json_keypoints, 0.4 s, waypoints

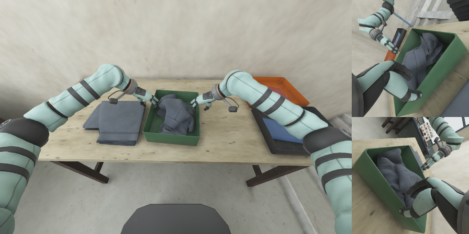R 558 -116 915, 26 -2 -97, 10 100 1, 36, tips 13 15 104, 18 63 105, 3 64 105. L 580 130 916, 26 -3 -97, 9 100 0, 39, tips 13 -13 105, 18 -65 106, 3 -65 105. Base. Head 0 40. Camera 168 0 1321, 64 0 -77, 0 -100 0
{"right": {"points": [526.7, -113.9, 1030.7, 555.3, -144.0, 914.7, 560.7, -88.6, 915.0], "thumb": [13.0, 15.0, 104.2], "index": [18.0, 62.7, 104.8], "middle": [3.4, 63.8, 104.6]}, "left": {"points": [549.0, 133.2, 1031.6, 582.9, 159.5, 915.7, 577.3, 100.6, 915.8], "thumb": [12.6, -13.3, 104.6], "index": [17.8, -65.1, 105.6], "middle": [3.3, -64.9, 105.4]}, "base": [0.0, 0.0, 0.000], "head": [0.000, 0.699]}

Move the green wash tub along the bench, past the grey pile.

{"right": {"points": [527.0, -113.7, 1026.6, 555.3, -145.8, 910.6, 561.2, -86.2, 910.9], "thumb": [12.5, 12.8, 104.7], "index": [18.0, 65.9, 105.3], "middle": [3.3, 65.4, 104.4]}, "left": {"points": [549.9, 132.7, 1027.0, 583.7, 158.9, 911.1, 578.2, 100.6, 911.2], "thumb": [12.6, -14.2, 104.6], "index": [17.8, -65.2, 105.6], "middle": [3.3, -65.1, 105.4]}, "base": [0.0, 0.2, 0.000]}
